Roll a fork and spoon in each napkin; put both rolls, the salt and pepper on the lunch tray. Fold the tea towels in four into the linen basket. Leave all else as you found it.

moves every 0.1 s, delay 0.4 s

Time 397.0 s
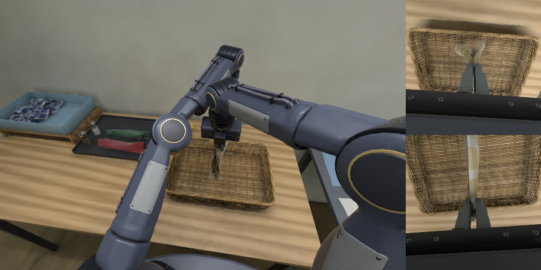C545 R514616349503599514599499485008e551538275 L521617392500600500599500485002e480581330 E508545

hold
hold
hold
hold
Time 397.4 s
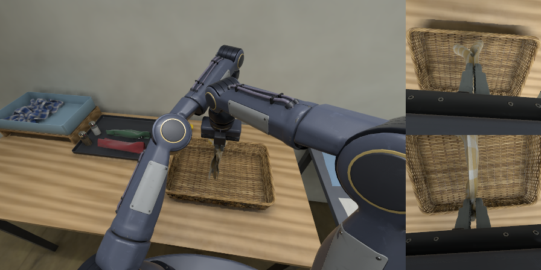C545 R514616349503599514599499485008e551538275 L521617392500600500599500485002e480581330 E508545

R511505495500500498500 L510505495501500498500
R521510492501500496500 L520510492501500496500
R526512491501499495500 L525512491501499495500
R526513491501499495500 L525512491501499494500
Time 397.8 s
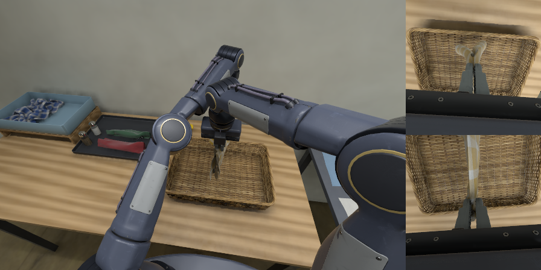C545 R514616349503599514599499485008e551538275 L521617392500600500599500485002e480581330 E508545

R526513491501500495500 L524513491502499494500
R526513491501500495500 L524512491502499494500
R525512491501500495500 L524512492501500495500
R525513491501499495500 L525513492501500495500
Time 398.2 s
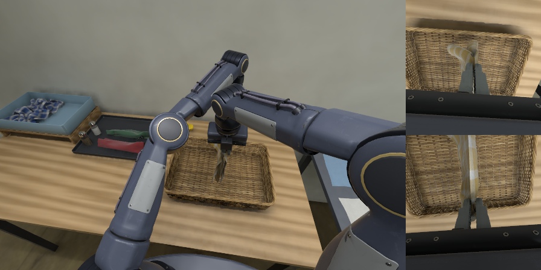C545 R522621347508599515599494486008e554537273 L529621390505600501599495485002e477581331 E508545

R525512492501499495500 L524512492502499494500
R525512491501500495500 L524512491502499494500
R525512490501500495500 L524513492502500495500
R524512491501499495500 L524513493501500495500e505510503
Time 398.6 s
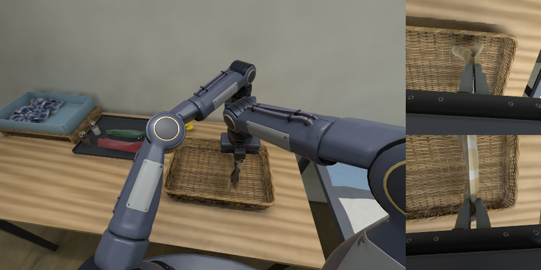C545 R533627343515597517598487486008e557536270 L540627386512599502598488486002e477582331 E508545

R519512494501499494500 L519512495500499494500e501511504
R515512496500500494500 L514512497500499494500
R512512496499500494500 L511512498500500494500
R512511496499500494500 L511510498499500494500
